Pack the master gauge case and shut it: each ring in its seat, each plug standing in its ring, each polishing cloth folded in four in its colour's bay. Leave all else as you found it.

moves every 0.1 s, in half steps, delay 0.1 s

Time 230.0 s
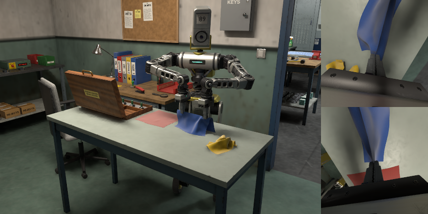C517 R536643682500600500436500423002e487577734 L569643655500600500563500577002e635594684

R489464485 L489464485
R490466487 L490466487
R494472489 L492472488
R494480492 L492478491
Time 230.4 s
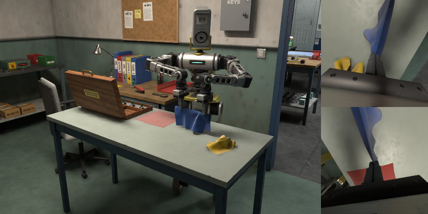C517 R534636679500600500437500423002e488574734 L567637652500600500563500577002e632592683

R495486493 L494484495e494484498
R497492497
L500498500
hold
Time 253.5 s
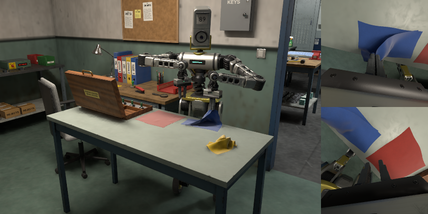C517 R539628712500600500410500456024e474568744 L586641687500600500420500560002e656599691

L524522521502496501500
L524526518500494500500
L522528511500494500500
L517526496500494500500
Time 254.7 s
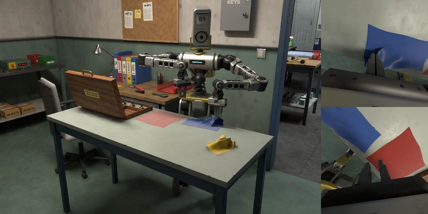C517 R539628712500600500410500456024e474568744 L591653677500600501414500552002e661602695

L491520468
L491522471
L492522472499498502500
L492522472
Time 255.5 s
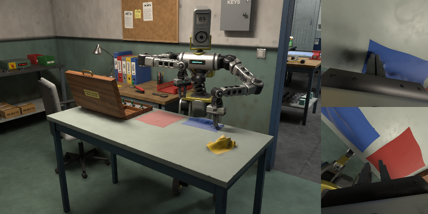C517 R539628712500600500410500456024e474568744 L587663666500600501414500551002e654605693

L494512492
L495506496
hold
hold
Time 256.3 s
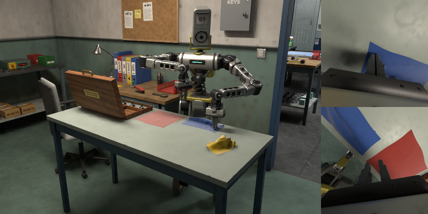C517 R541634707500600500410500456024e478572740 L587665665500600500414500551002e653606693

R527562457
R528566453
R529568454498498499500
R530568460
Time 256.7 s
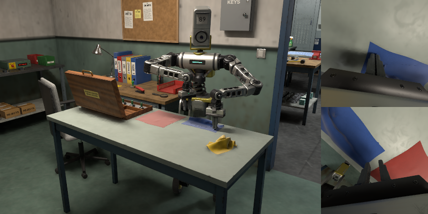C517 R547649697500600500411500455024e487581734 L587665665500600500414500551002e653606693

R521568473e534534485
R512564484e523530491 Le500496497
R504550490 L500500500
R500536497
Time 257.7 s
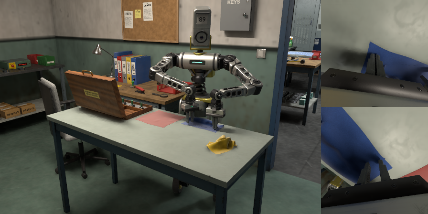C517 R550665693500600500411500455024e493590732 L587665665500600500414500551002e653606693

R500506500
R500506500
R500506500
R500508500
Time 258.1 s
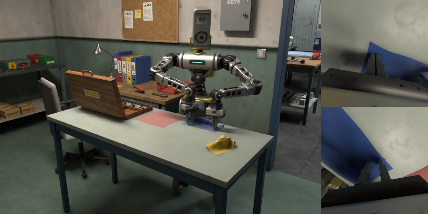C517 R550666693500600500411500455024e494590732 L587665665500600500414500551002e653606693

R502508501
R502506501
R500506500500500500496
R498506499
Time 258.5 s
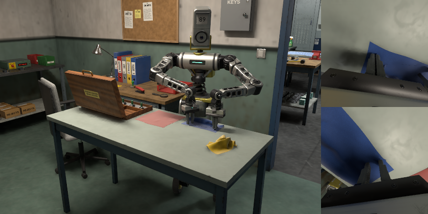C517 R551667693500600500411500455020e494591732 L587665665500600500414500551002e653606693

R499508502
hold
R499508502500500500496
hold
R500506500
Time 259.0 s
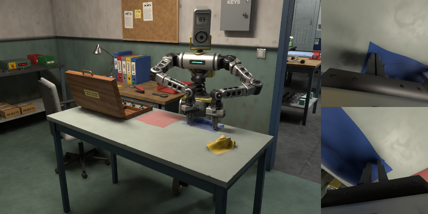C517 R551667693500600499411500455017e494591732 L587665665500600500414500551002e653606693

hold
R499506502503500500495
hold
hold
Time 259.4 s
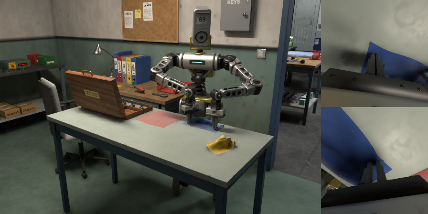C517 R550667693500600500411500455012e494591732 L587665665500600500414500551002e653606693

hold
R502506501500500500497
hold
hold
hold
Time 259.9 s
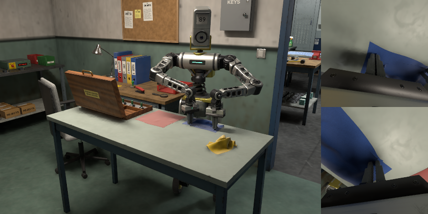C517 R551667692500600500411500455008e494591732 L587665665500600500414500551002e653606693

R499506502501500498497
hold
R499506502500500500506
hold
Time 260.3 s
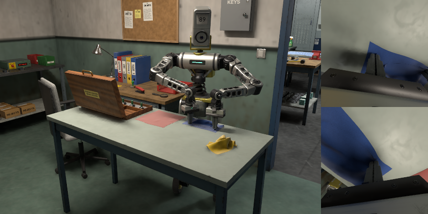C517 R551667693500600500411500455001e494591732 L587665665500600500414500551002e653606693

hold
R499508502500500500495
hold
R499506502
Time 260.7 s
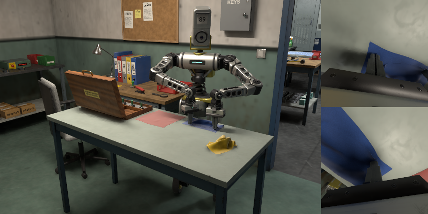C517 R551667693500600499411500455000e494591732 L587665665500600500414500551002e653606693

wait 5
R499504502
hold
R499502502
R497502503502502501500
R495502503502504501500
R493502502500506500500
R489502504500508500500
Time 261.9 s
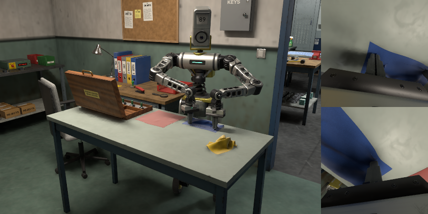C517 R550667693500600500410500457000e493591733 L587665665500600500414500551002e653606693

R489502506501510498500
R488502505500510500500
R488502505500510500500
R488502505502508501500
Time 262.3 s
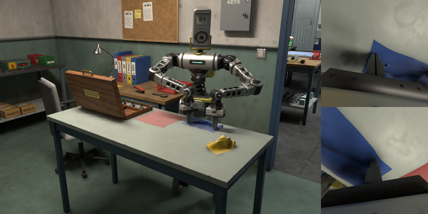C517 R548667694500600499407500463000e491591734 L587665665500600500414500551002e653606693

R490502505502508501500
R492502503500506500500
hold
hold
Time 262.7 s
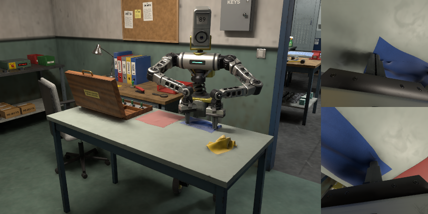C517 R546667695500600500405500468000e489591735 L587665665500600500414500551002e653606693

hold
L495500496
L491500492500502500500
L488498490
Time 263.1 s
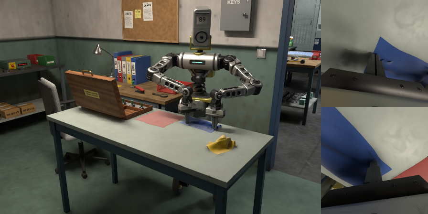C517 R546667695500600500405500468000e489591735 L586665664500600500414500551002e653606692

L486500488500504500500
L485500487500504500500
L482502487500504500500
L483504486500504500500
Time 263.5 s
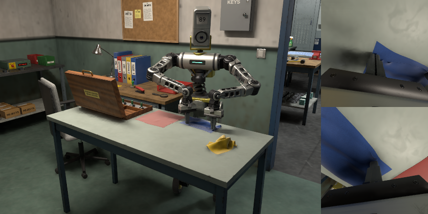C517 R546667695500600500405500468000e489591735 L582665661500600501416500553002e648606691

L485506487500506500500
L488504490
L491504495
L497502497
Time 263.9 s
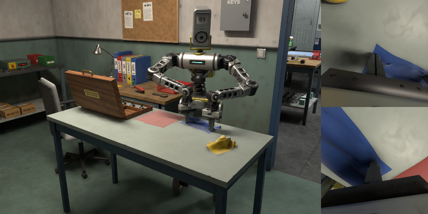C517 R546667695500600500405500468000e489591735 L580666659500600501417500556002e645606690

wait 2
L498502499
L498506499
L500508500500502500500
L500508500
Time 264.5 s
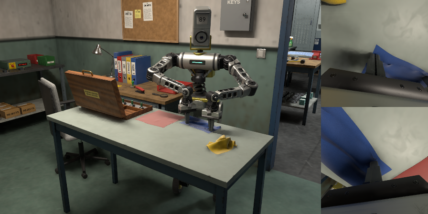C517 R546667695500600500405500468000e489591735 L580667659500600501417500556002e644607690

L500508500
L500508500
L502510501
R500502500
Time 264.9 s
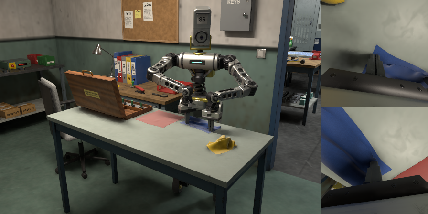C517 R546667695500600500405500468000e489591735 L579667659500600500417500556002e644607690

hold
hold
hold
R499502502500502500500
R497502503
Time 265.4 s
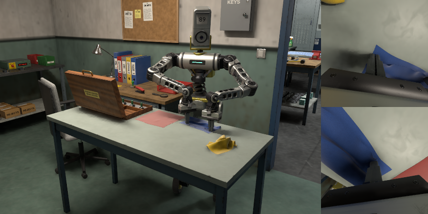C517 R546667695500600499405500468000e489591735 L579667659500600500417500556002e644607690

R493502505500504500500
R489502506500506500500
R489502506502506501500 L500508500
R489502506502506501500
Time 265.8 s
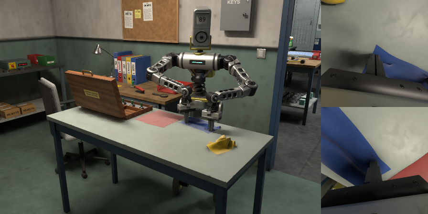C517 R544667696500600499404500472000e487591736 L579667659500600500417500556002e644607690

R489502509500506500500
R488502511500506500500
R488502508501508498500
R488502508501508498500
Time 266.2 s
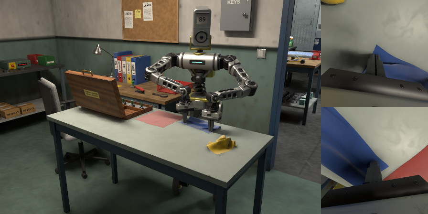C517 R542667698500600500403500477000e485591737 L579667659500600500417500556002e644607690

R489502509500506500500
R491502508502504501500
R492502506502504501500
R495502503500504500500
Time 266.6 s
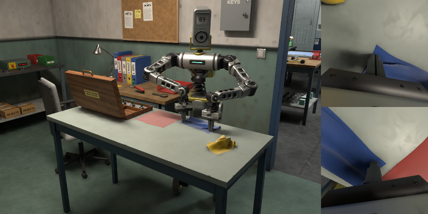C517 R540667700500600500402500480000e483591739 L579667659500600500417500556002e644607690

R496502502
hold
hold
hold
L503508500500500500506
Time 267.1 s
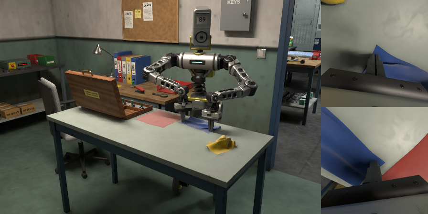C517 R540667700500600499402500481000e482591739 L579667659500600500417500556002e644607690

L503508497
L502506494498500499505
L504506493
L502504494500500500506
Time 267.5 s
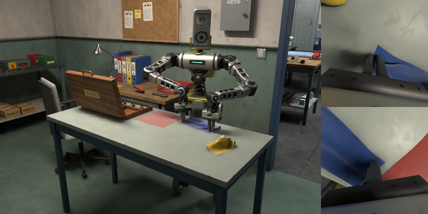C517 R539667700500600500402500481000e482591739 L580667658500600500417500557010e644607690

L504504493
L504502493500500500505
L502502494
L502502494500500500505
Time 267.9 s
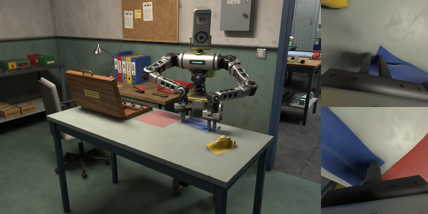C517 R539667700500600500402500481000e482591739 L580667657500600500418500557021e644607690

L502502494
L502502494
hold
hold
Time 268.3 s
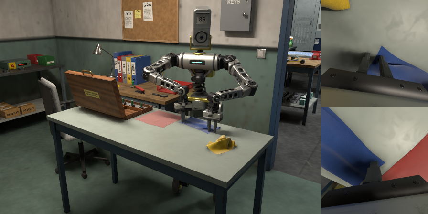C517 R539667700500600500402500481000e482591739 L581667656500600500418499557027e644606690

hold
R500480500 L501492498
R500458500502502501500 L500482500
R504442495502508501500 L498470499
R508436491502514501500 L498464499
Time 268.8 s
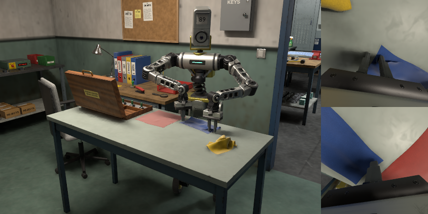C517 R539661700500600500402500483000e481587739 L581665656500600500418500557026e645605689

R515444489500520500500 L500460497
R522460487500526500514 L503458497500498497500
R525470487500530500508e522482484 L504458493
R526476488500530500514 L504460490500498500504
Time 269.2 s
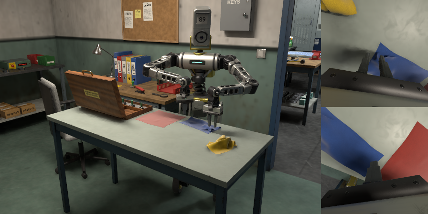C517 R543650698500600501400500500014e484583736 L581655655501600500417501556026e645602688

R525480487500530500500 L507460485
R525482487500530500510 L511464481500496500500
R525482487500530500500 L512466476
R525482487500530500511 L511466478500496500500
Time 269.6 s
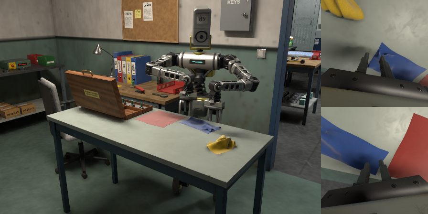C517 R549646695500600501403500523027e489581733 L583647651500600500416501554030e645598687

R523482486500530500500 L512468476500496500500
R523480486500530500510 L514470475500496500505
R525480487500528500500 L515468476500496500500
R525480490500528500511 L515464476500496500500
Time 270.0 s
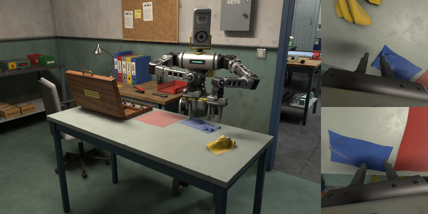C517 R554641692500600501411499545047e495580731 L586640646500600500414500552035e645594686

R525482490499530502500 L512462476500496500500
R523484488499530502508 L510464477500496500504
R520486489500526500500e519488493 L510470479500496500500
R516488490500522500504e515488495 L509476481
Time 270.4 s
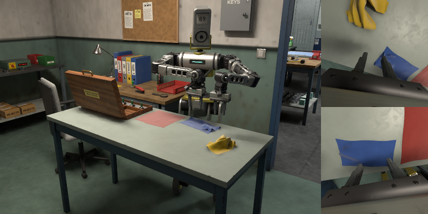C517 R559638690499600501423499563066e500578728 L589632641500600500413500549039e644590685

R513490490500518500500e515492495 L506482484500498500500
R509492492500514500500 L505486488
L502492494498498499500
L500498500498498499504
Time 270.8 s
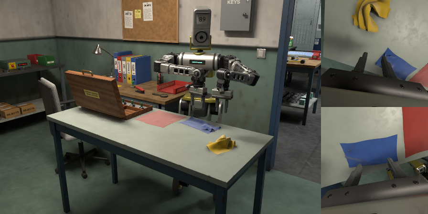C517 R562635688499600501431499573070e502577728 L590628638500600500412500548039e643589684

L500500500
L501500498500500500497
hold
hold
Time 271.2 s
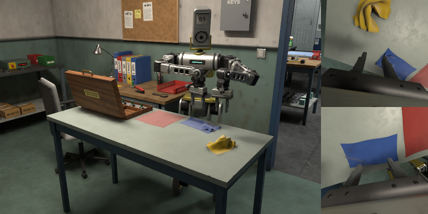C517 R562635688499600501431499573070e502577728 L590628638501600500412501547040e643589684

R505516497498502499500
R509536492
R512552489500504500500
R515562489500506500500
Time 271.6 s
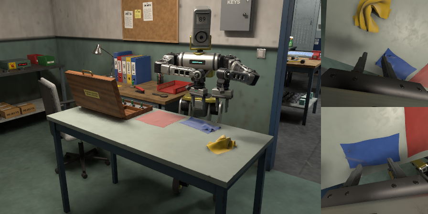C517 R563641687500600500432500573070e505581727 L590628638501600500412501547040e643589684

R515566489
R511566491498504499500
R507564495
R504562498e511528502
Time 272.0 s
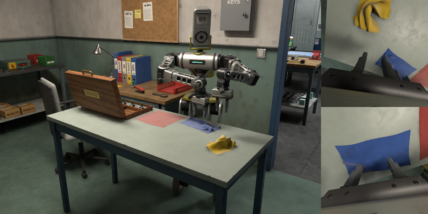C517 R566655685500600500435500576070e509589727 L590628638501600500412501547040e643589684

R502548501e509520502 Le501496498
R499532502e503514503
R497516500
R500506500500502500500 L499502502
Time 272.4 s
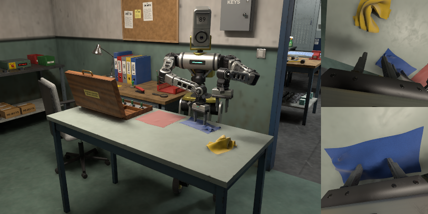C517 R566664685500600500435500576070e510592727 L590628638500600499412501547040e643588684

R500500500
hold
hold
R500502500
R500506500
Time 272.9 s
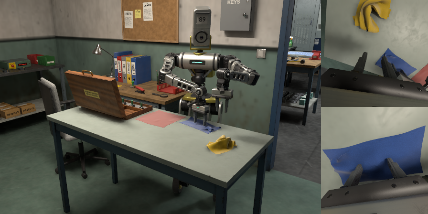C517 R566665685500600500435500576070e510593728 L590628638501600500412501547040e643588684

R500508500
R500506500
R500506500
R500506500500500500493
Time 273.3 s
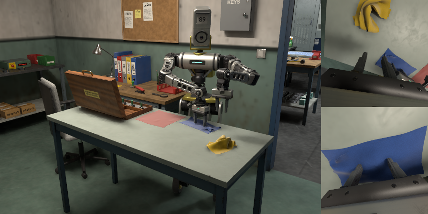C517 R566666685500600500435500576070e511594728 L590628638501600500412501547040e643589684

hold
hold
R500502500
R500504500500500500493
